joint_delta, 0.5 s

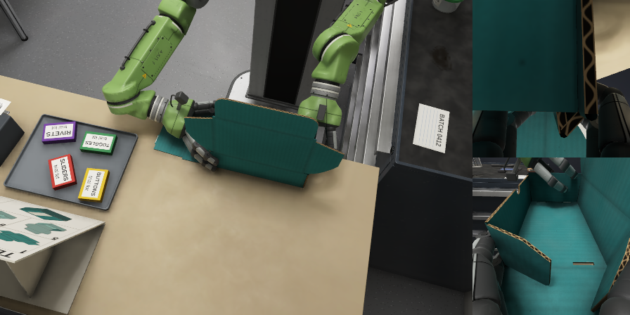R joints 16 2 42 30 116 -127 23, 493 -73 27, -2 97 -26, 100 3 4, 126, tips 18 -69 148, 18 88 137, -18 85 140, -18 -69 148. L joints -16 -39 49 92 -2 -60 -51, 534 128 57, 80 2 -60, -3 100 0, 8, tips 18 13 142, 18 -10 140, -18 -6 138, -18 12 142. Torso joints 705. Base. Camera 965 71 841, -45 -11 -88, -27 96 2

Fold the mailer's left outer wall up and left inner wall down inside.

R500502500499500497498499t500502500i500492505m500491505r501513503 L497502499494502494505499t500501500i500501500m500501500r500499500 B500500500
